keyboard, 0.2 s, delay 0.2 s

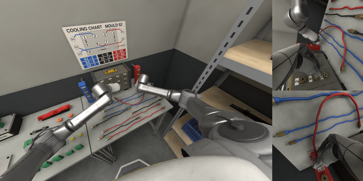R 49 630 705, 16 38 91, -53 81 -24, 0, tips 18 41 123, 19 62 124, 7 49 67, -11 47 60. L -180 564 532, -32 77 56, -87 0 -49, 0, tips 19 -46 121, 20 -55 122, 7 -49 68, -12 -47 60. Base. Camera 711, 0 73 69, 100 0 0

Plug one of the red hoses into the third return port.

R> a1 w2 thumb 1 1 -1 index 1 -1 -1
